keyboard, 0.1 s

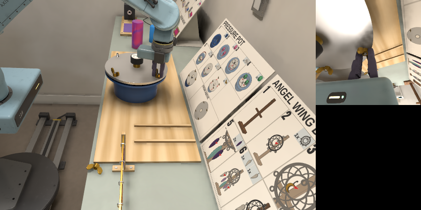R 42 414 723, 0 100 0, 98 0 -22, 14. Base. Camera 549, 5 60 79, 100 -8 0

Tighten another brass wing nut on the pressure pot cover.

> f1 e4 x14
